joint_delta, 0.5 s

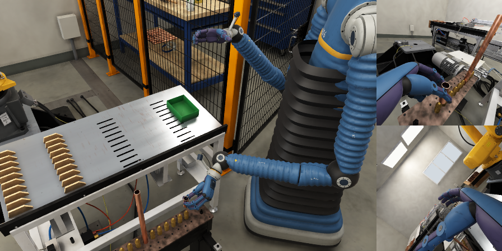R joints 9 8 -14 131 -117 48 -117, 536 31 698, -9 98 16, 100 8 4, 116, tips 15 -27 139, 23 111 142, 6 111 142, -11 111 137. L joints -8 10 -7 95 -52 -73 152, 574 434 121, 74 29 -60, 37 -93 0, 20, tips 15 -21 145, 24 -56 142, 6 -56 142, -9 -36 58. Torso joints 425. Camera 414 1202 1151, 15 -77 -62, -98 -19 0

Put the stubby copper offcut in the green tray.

L474537502659561473378485t500491500i499506497m500506497r500499500
